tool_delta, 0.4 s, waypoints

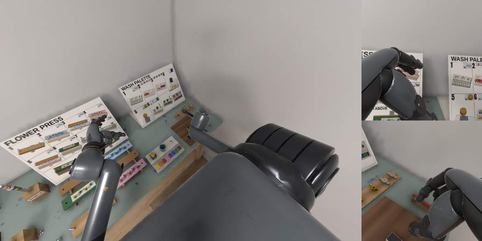R 94 619 488, -24 94 25, 61 -6 79, 22, tips 17 20 123, 26 73 125, 6 44 75, -13 40 67. L -306 462 319, 24 65 73, 79 30 -53, 96, tips 17 13 122, 29 -106 123, 6 -107 125, -18 -107 121. Base. Camera 1535, 0 79 61, 100 0 0

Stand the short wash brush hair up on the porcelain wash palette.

R480553516499513550501t500499500i500500500m500499500r500500500 L500500500 B500500500
